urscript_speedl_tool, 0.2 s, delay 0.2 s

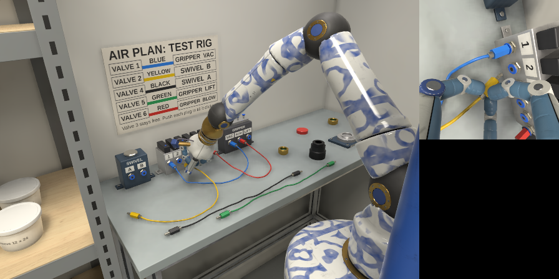R -93 486 868, -44 81 38, 26 -29 92, 8, tips 0 -15 132, 6 3 128, -11 9 133. Base. Camera 532, -2 41 91, 100 5 0

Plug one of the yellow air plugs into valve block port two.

speedl(in_tool([0.006, -0.011, -0.024, 0.06, 0.08, 0.39]), a=5)
rq_move(255)
set_thumb([0.000, -0.005, 0.005])
set_index([0.000, 0.000, 0.000])
set_middle([-0.010, 0.005, 0.000])
set_base([0.000, 0.000, 0.00])
